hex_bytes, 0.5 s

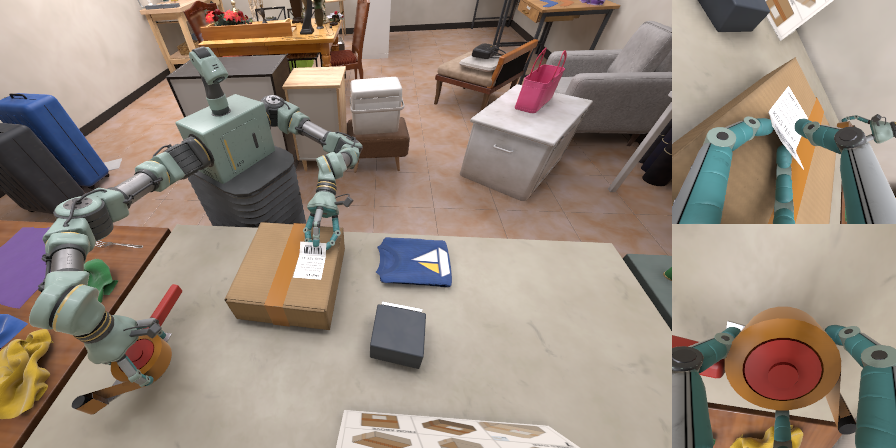R -494 668 261, 0 100 0, -40 0 -92, 100, tips 0 -59 147, 52 27 147, -50 26 147. L -94 631 551, -17 47 -87, -9 -88 -46, 29, tips 0 22 147, 19 -11 147, -20 -12 147. Base. Camera 1561, -5 71 70, 100 7 0

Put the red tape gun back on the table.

84D8DC9457FB7E96EA66F800800800800800800800800800800800800800800800CDA80080080080080080080D8067FE800800800
